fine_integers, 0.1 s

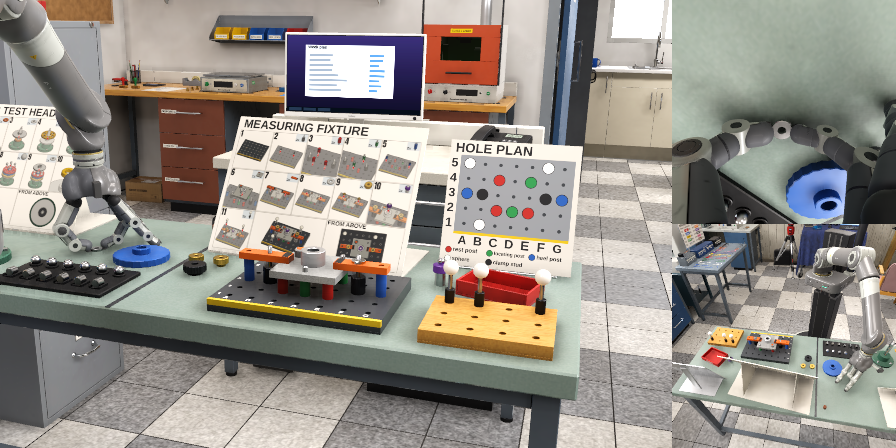R 503 536 -17, 3 0 -100, 98 -18 3, 16, tips 0 -23 158, 30 113 166, 0 17 160, -30 113 167. Base. Camera -61 -912 440, 62 74 -26, 77 -64 1
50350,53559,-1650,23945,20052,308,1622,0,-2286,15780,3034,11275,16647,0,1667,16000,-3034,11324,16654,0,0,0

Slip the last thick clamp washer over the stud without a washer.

50182,53579,-1885,24030,20118,173,131,0,-2035,15679,3034,10475,17147,0,1093,15718,-3034,11139,16783,-20,1,4
